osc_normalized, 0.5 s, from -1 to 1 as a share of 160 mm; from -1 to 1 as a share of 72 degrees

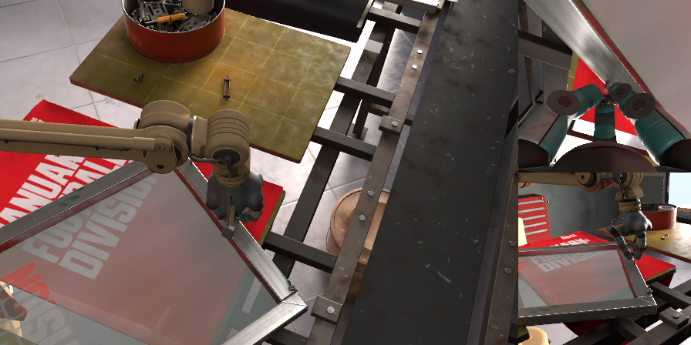R 783 -328 70, 10 -4 -99, -54 84 -9, 9, tips 0 -15 120, 14 8 122, -13 7 122. Camera 542 -850 1001, 27 52 -81, 92 -39 6

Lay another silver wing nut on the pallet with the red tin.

[-0.019, 0.520, 0.079, 0.022, -0.010, -0.130, 1.00, 0.000, 0.000, 0.000, 0.000, -0.003, 0.000, 0.000, 0.000, 0.001]
